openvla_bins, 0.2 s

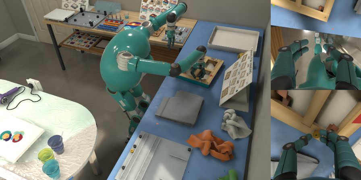R 481 -104 1805, 6 75 66, 100 -6 -3, 20, tips 0 -19 146, 12 18 147, -12 18 147. L 272 -341 1810, 7 74 67, -34 65 -68, 40, tips 0 29 146, 12 -28 147, -12 -28 147. Base. Camera 2027, -7 -74 -67

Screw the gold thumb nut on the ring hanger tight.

128 129 128 123 66 74 40 128 128 128 128 128 128 128 128 128 128 128 128 128 128 128 82 128 128 128 128 128 128 128 128 128 128 128 128
